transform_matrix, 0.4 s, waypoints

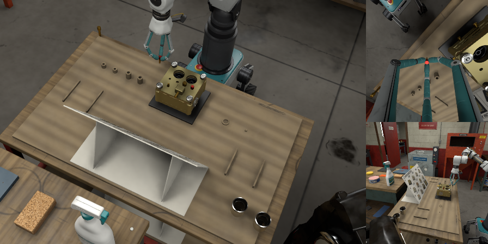R 527 -29 86, 0 0 -100, 94 34 0, 8, tips 0 -11 199, 9 5 200, -9 5 199. Base. Camera 1451 535 1250, -51 -24 -83, -51 86 7
matrix: -0.344 0.939 0.000 0.527 0.939 0.344 0.000 -0.029 0.000 0.000 -1.000 0.086; gripper: 0.008; thumb: 0.000 -0.011 0.199; index: 0.009 0.005 0.200; middle: -0.009 0.005 0.199
base: 0.000 0.000 0.000

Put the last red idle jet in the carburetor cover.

matrix: -0.344 0.939 -0.002 0.604 0.939 0.344 -0.001 0.048 0.000 -0.002 -1.000 0.172; gripper: 0.000; thumb: 0.000 -0.005 0.197; index: 0.002 0.000 0.197; middle: -0.001 0.001 0.196
